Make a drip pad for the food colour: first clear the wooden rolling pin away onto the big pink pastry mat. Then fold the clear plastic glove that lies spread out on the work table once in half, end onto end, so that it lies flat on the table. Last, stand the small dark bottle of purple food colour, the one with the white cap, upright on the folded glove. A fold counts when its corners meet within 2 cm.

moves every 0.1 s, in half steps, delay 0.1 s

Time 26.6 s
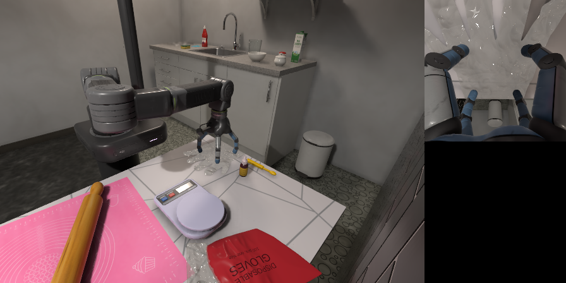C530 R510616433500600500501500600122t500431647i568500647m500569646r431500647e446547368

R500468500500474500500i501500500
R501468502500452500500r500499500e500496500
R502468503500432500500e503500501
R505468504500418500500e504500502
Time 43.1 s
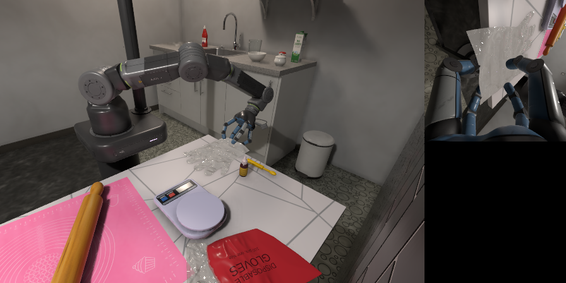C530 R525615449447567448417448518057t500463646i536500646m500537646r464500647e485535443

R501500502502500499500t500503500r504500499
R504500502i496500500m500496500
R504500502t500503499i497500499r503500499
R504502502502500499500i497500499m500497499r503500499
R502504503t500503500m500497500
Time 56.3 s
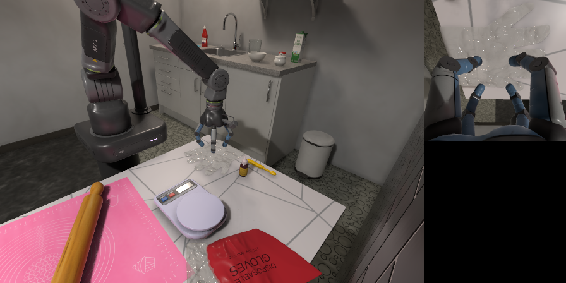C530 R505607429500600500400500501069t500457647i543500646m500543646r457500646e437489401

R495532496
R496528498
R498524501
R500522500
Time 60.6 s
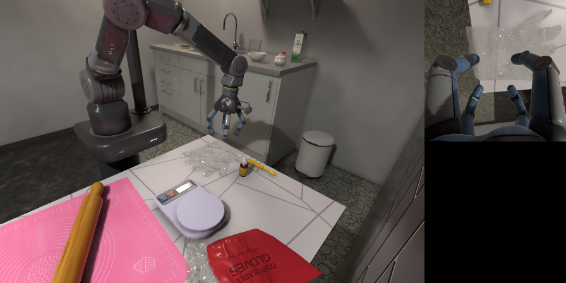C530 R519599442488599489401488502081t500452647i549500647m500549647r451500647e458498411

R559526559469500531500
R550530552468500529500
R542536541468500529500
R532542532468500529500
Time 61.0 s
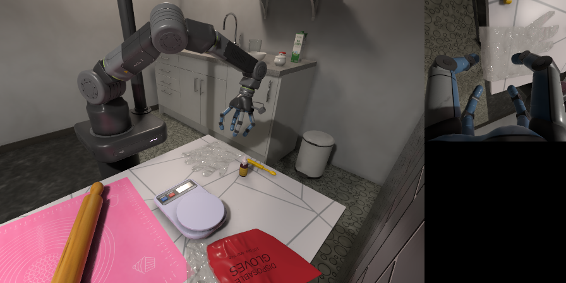C530 R528603451471592473404472505082t500451647i549500647m500549647r451500647e473511423

R524548523469500531500
R516550516471498530500
R508546509474498524500
R502540503480498518500
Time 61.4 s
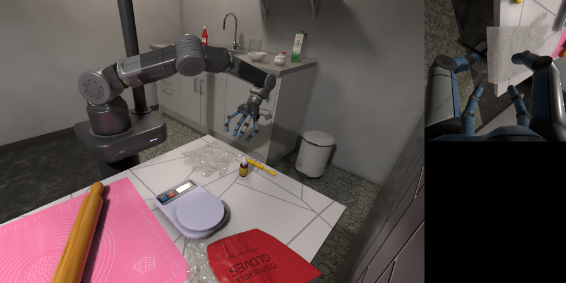C530 R532610455455578457411456512082t500451647i549500647m500549647r451500647e484531440

R496536498
R492536491494500506500
R490534490
R490532490498500501500
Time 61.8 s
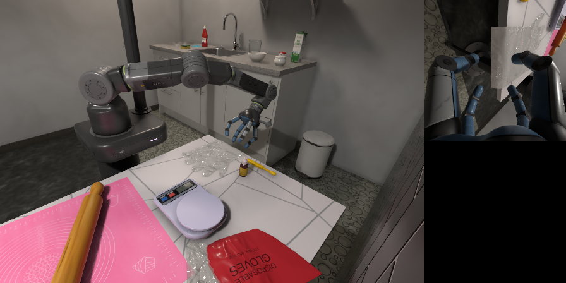C530 R531617455449570450415450516082t500451647i549500647m500549647r451500647e487542447

R492522493
hold
hold
hold
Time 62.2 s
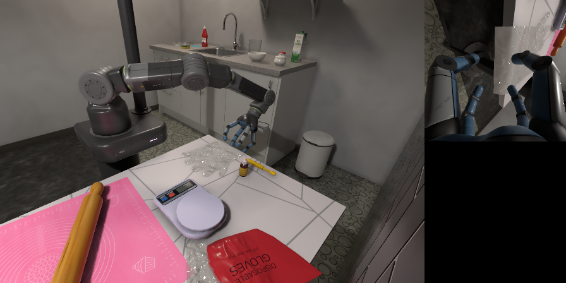C530 R530621454449570450415449516082t500451647i549500647m500549647r451500647e487543446

R498502497498500501500
R494506494498500504500
R490508490496500505500
R489506488494500506500
R487504485494500506500
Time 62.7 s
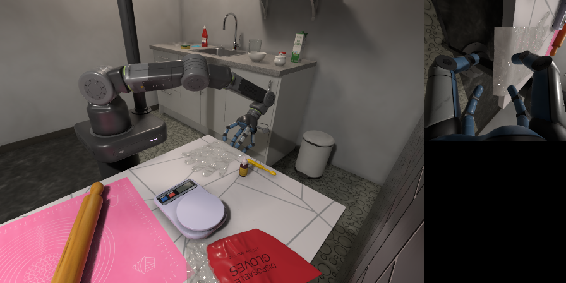C530 R529622453448568449416448517082t500451647i549500647m500549647r451500647e487544446

R485504486494500506500
R484502484494500506500
R484502484494500506500e498496501
R485500486494500506500e498494505
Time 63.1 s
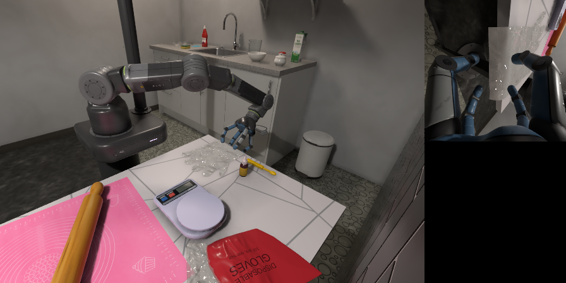C530 R526623450445564447418446519082t500451647i549500647m500549647r451500647e487544445

R486500487494500506500e499494510
R488498491496500505500
R491498492
R495494496
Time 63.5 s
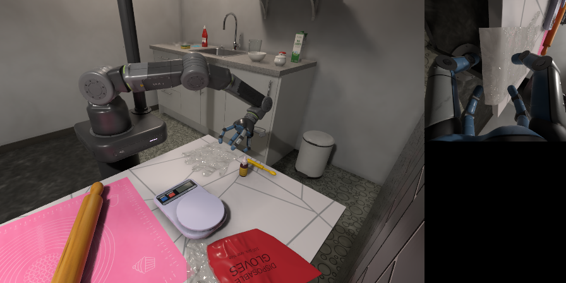C530 R524623447443561444420444521082t500451647i549500647m500549647r451500647e487543445

R500492500
R505486504
R506484506
R507482505
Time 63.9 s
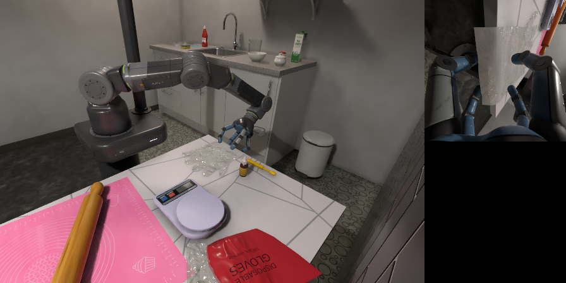C530 R524621447443560444420444521082t500451647i549500647m500549647r451500647e487542445

R506482506
R506482506
R505482504
R504484502
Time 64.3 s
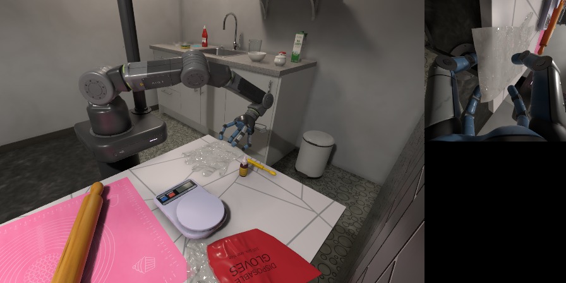C530 R524618448443560444420444521082t500451647i549500647m500549647r451500647e486541446

R504488502t500502500i497500500m500497500r503500500
Rt500503499i495500499m500495499r505500499
Rt500507499i490500499m500490499r510500499
R500500500502500499500t500510498i486500497m500486497r514500497
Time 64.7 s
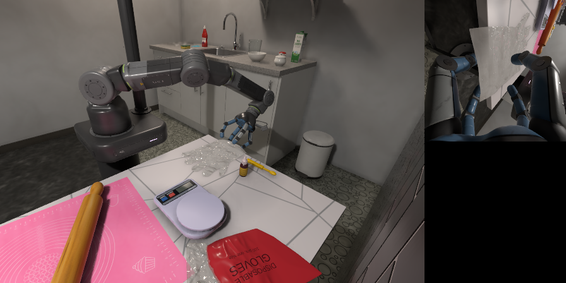C530 R525616449443560444420444521078t500453646i547500646m500547646r453500647e486540446

Rt500510499i487500498m500487498r513500498
R501500502t500509499i489500498m500489498r511500498
R501500502t500508499i492500499m500492499r508500499
Rt500507499i493500499m500493499r507500499
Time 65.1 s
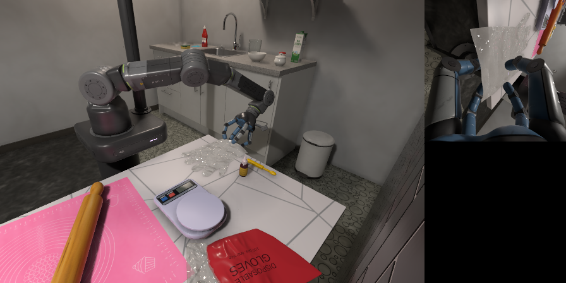C530 R525616449443561445420444520053t500464645i533500644m500533644r467500644e486540446

R501500502502500499500t500506499i494500499m500494499r506500499
Rt500505499i494500499m500494499r506500499
Rt500504500i496500500m500496500
R503500501501500497500t500504500i496500500m500496500r505500500
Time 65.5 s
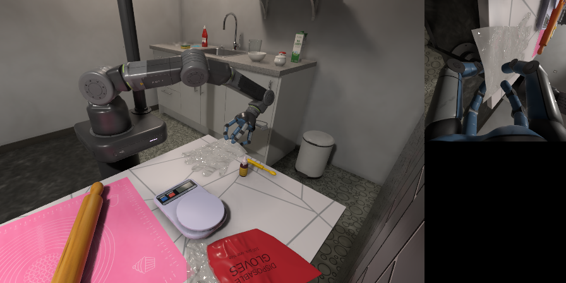C530 R525616449444562445420444520036t500472644i524500643m500524643r476500643e486540446

Rt500503500i496500500m500496500r504500500
Rt500504499i495500499m500495499r505500499
R501500502502500499500t500504500i495500499m500495499r504500499
Rt500504500r504500499
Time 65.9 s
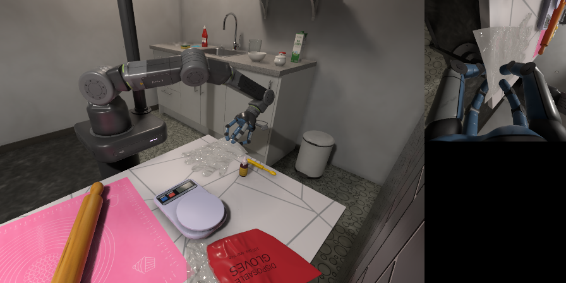C530 R526616449444562445419445520029t500476644i521500643m500520643r480500643e486539446

R501500502t500503500i497500500m500497500
R501500502502500499500t500503500i497500500m500497500r503500500
Rt500503500i497500500m500497500r503500500
Rt500503500i497500500m500497500r503500500
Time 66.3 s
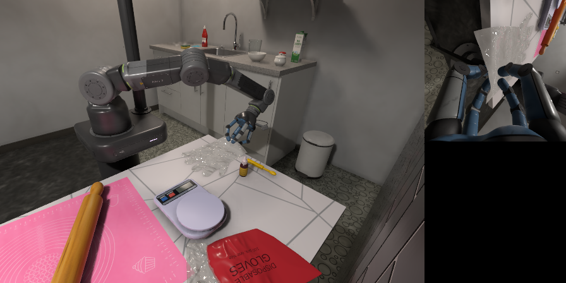C530 R526616450444563446419445519020t500480643i517500642m500517642r484500642e486539446

Rt500503499i497500499m500497499r504500499
R501500502502500499500t500503499i496500499m500497499
Rm500497499r503500499
Rt500502500r502500500
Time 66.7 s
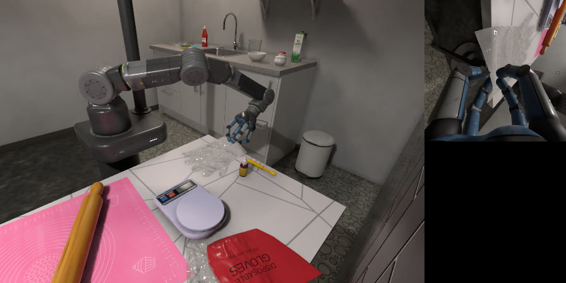C530 R526616450445564447418445519012t500485643i512500641m500512641r488500641e486539445

Rm500498500r502500500
Rt500501500i499500500
Rt500502500i498500500m500498500r502500500
hold
Ri498500500m500497500r502500500
Rt500502500i497500499m500497499r503500499
hold
Ri499500500m499498500r502500500
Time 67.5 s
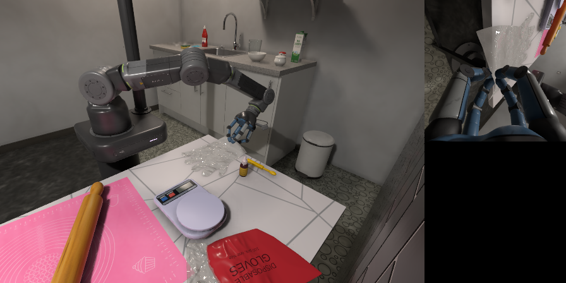C530 R526616450445564447418445519007t500487643i510500642m501510642r490500642e486539445

Rt500499501i501500501m499500501r500501501
Rt500498502i502500502m499502502r498501502
Ri503500502m500503502r497501502
Rt500498501i503500502
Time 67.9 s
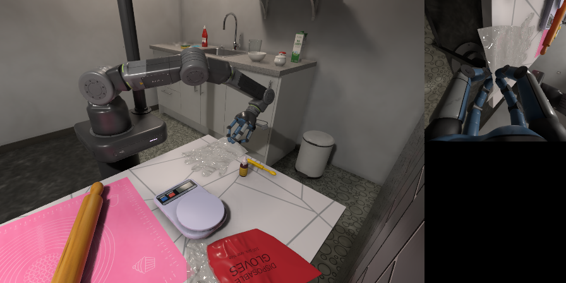C530 R526616450445564447418445519008t500487644i511500643m500511643r489500643e486539445

Rt500499501
Rt500499501i502500501m500502501r498500501
Rt500499501i502500501r498500501
Rm500502501
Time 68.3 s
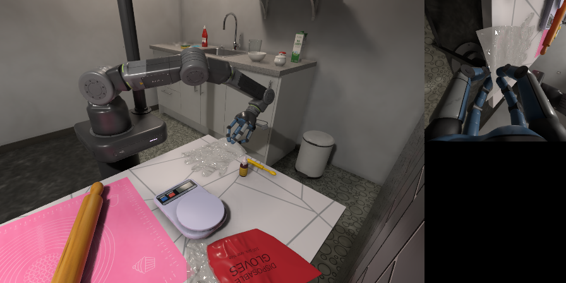C530 R526616450445564447418445519013t500485646i514500645m500514645r486500645e486539445

Rt500503499i496500499m500496499r504500499
Rt500506497i491500496m500491496r509500496
Rt500507496i489500495m500490495r510500495
Rt500506497m500492496r508500496
hold
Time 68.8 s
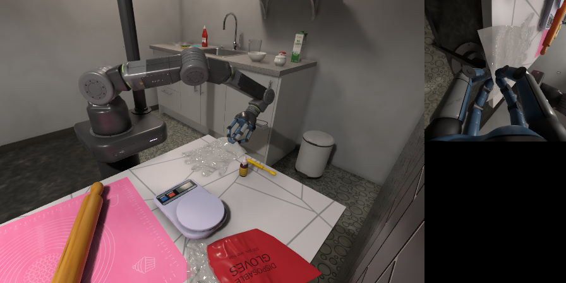C530 R526616450445564447418445519005t500489644i510500643m501509643r491500643e486539445

hold
hold
hold
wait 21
R498488497505500493500
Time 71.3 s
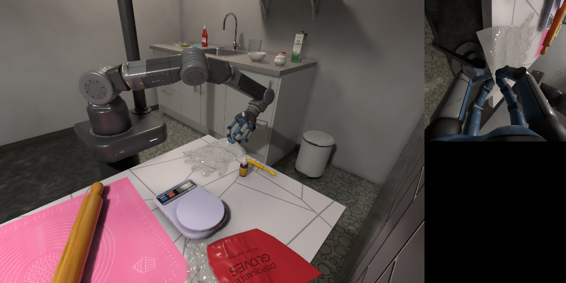C530 R526616450445564447418445519004t500489644i510501644m501509643r492499643e486539445

R494474494511500487500t500503499i494499498m499495498r504501498
R491456489517500481500i495499498
R486448487520500479500
R484442484524500477500
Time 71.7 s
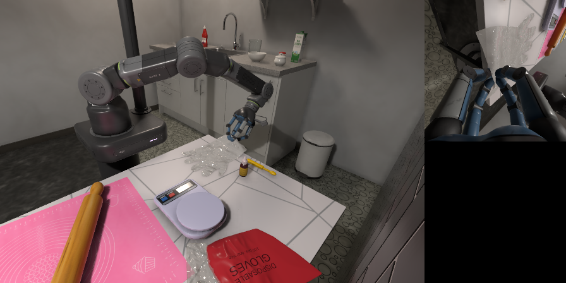C530 R525611449450572451414451515005t500489645i510500644m501509644r492499643e484530441

R480444481526502476500r504501499
R477446479526502474500
R473448476527502471500
R469452474531500469500m499495498
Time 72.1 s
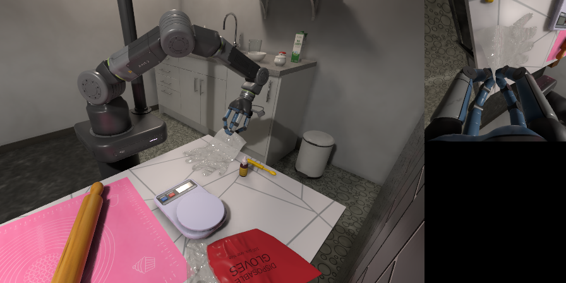C530 R522602446462585463408463509005t500489645i510500644m501510644r492499644e475512429

R469458469531500469500
R467464470532502468500
R467470470532502468500
R467474470532502468500
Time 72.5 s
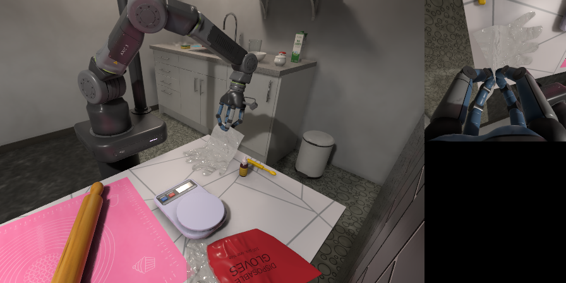C530 R517595441480596480402481504005t500489645i510500644m501510645r492499644e459496418

R467480470531500469500e390444468
R467484470531502469500e393456466
R467488470531502469500
R470490471532502471500
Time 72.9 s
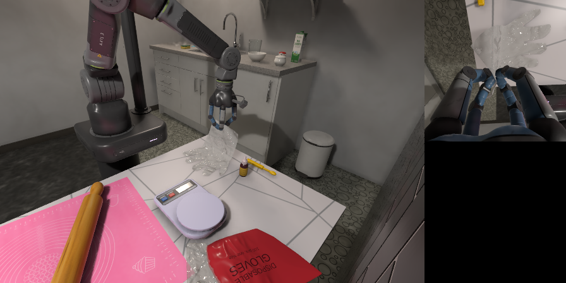C530 R512592437499600499400500502005t500489645i510500644m501510645r492499644e439485412

R470494471529502470500
R469498469529502470500
R466502469527502471500
R465506467529502470500e410522427
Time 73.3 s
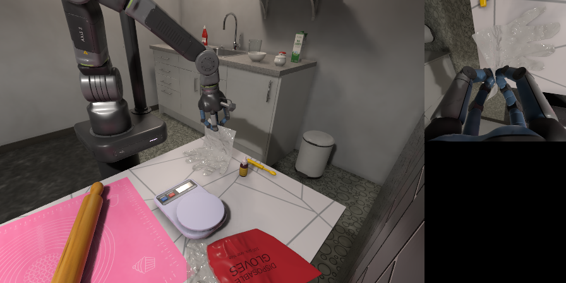C530 R507591433518597517402517505005t500489645i510501644m501510645r492499644e422480409

R465508467529502470500e403546398
R464512465531504469500e393572381
R463516463531504466500e386592381
R461524464531504466500e381612388
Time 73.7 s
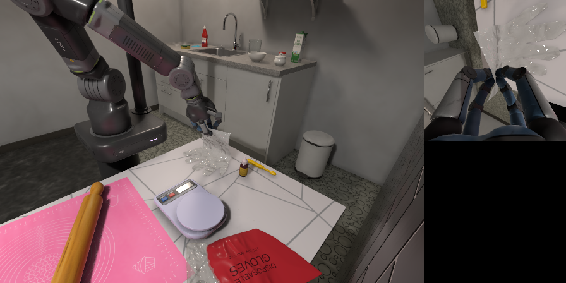C530 R501592427536588533407534511005t500489645i510501644m501510645r492499644e405486394

R461530464530504467500e379632401
R462536466525504472500e387640419
R464540470521504477500e398634443
R468544472515502482500e418616464
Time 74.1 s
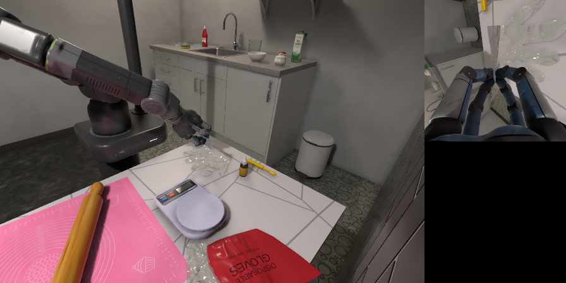C530 R495597421552572546415549520005t500489645i510501644m501510645r492499644e385508375

R470548476513502486500
R474550478509502488500
R478550482507504492500
R482546485
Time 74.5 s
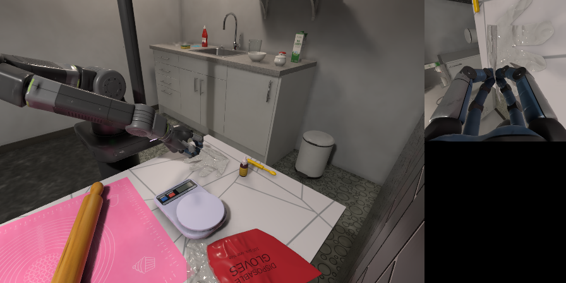C530 R490605417559563550420555525005t500489645i510501644m501510645r492499644e371527370

R487540489501502497500
R490534490
R492528493
R494522494
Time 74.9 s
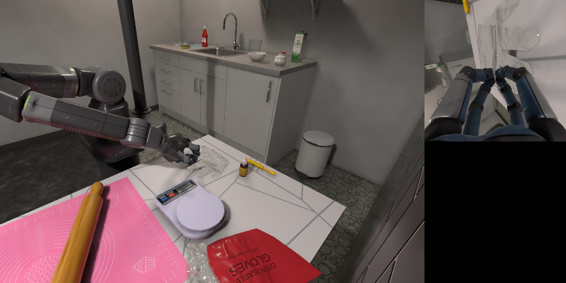C530 R488612415561561550422556527005t500489645i510501644m501510645r492499644e367535370

hold
hold
hold
hold
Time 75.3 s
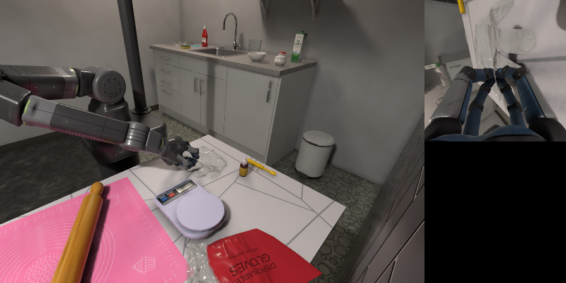C530 R487614415561561550422556527005t500489645i510501644m501510645r492499644e367536369

hold
hold
hold
hold
hold
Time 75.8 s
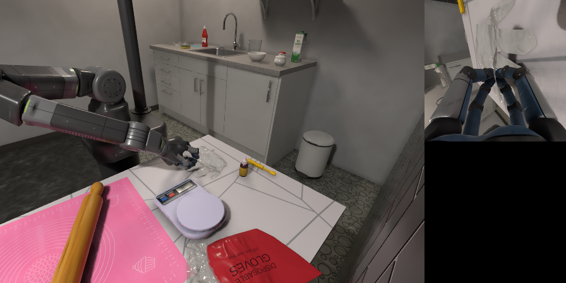C530 R487614415561561550422556527005t500489645i510501644m501510645r492499644e367536369

R504492502498502508500
R505482504493502516500
R508474507489502520500
R507474508488502523500
R508476509488502523500
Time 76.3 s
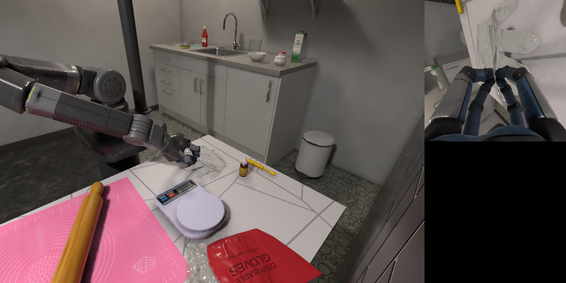C530 R488612415557567547418551526005t500489645i510501644m501510645r492499644e373526370

R509478511488504523500
R509480511490504522500
R508482509490506522500
R505482509488506523500
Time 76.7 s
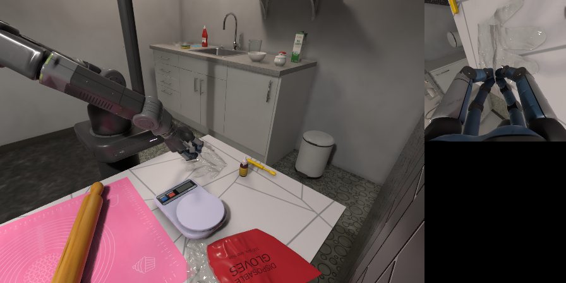C530 R489608417548578541412541524005t500489645i510501644m501510645r492499644e384510374

R505484509488506523500e550440536
R504486511489508520500e546448536
R503490510489510520500e542452538
R500492512490514519500e539454540
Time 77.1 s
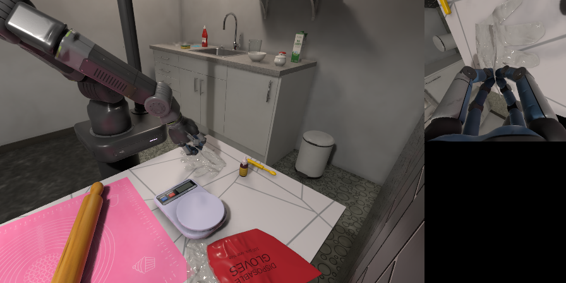C530 R490605418538586533408530525005t500489645i510501644m501510645r492499644e393499381

R498494513489516518500e534462536
R497496511490516515500
R497496511492514514500
hold
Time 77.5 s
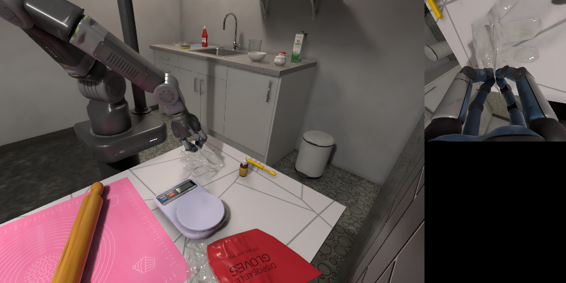C530 R489604420530593523408521533005t500489645i510501644m501510645r492499644e400490389

R499498503498506504500
hold
hold
hold
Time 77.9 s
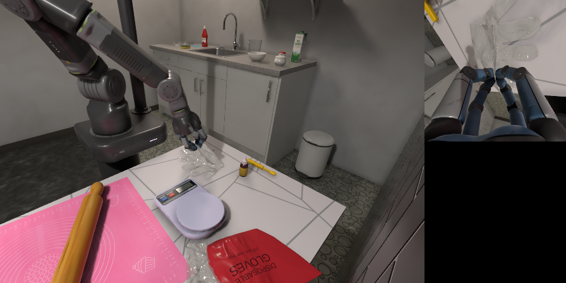C530 R489604421528594521409519536005t500489645i510501644m501510645r492499644e401489391

hold
R508500498500490500500
R514500497497482499500
R523500496496474498500
R526500497496470498500
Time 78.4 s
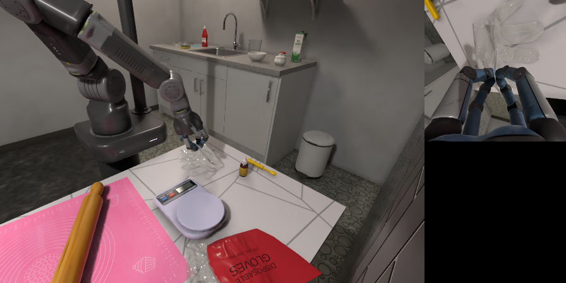C530 R491604420527594522406520528005t500489645i510501644m501510645r492499644e403491388

R528498496496468498500
R528496496495468496500
R527492499495470496500
R527490503494472497500
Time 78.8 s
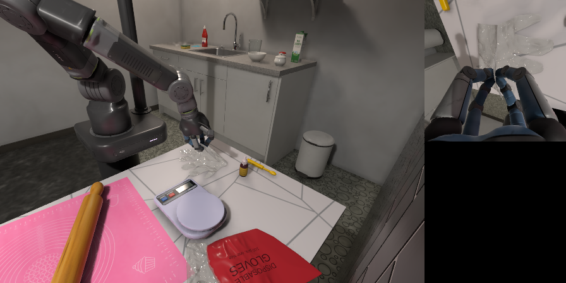C530 R495604420524594524403522511005t500489645i510500644m501510645r492499644e405495383

R527482510490480499500
R526474517487490501500
R524468523486500503500
R524468526486504503500
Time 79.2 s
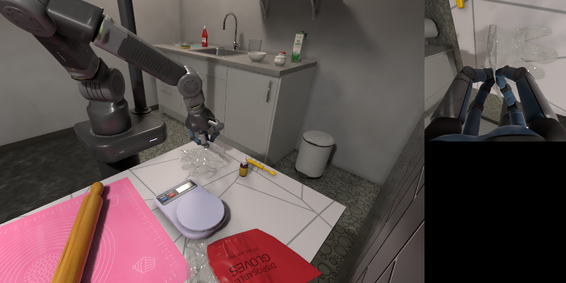C530 R499600422522595521403523498005t500489645i510500644m501510645r492499644e409496382

R523470528485504506500
R521472529483504507500
R523476533483506510500
R523480533482506513500
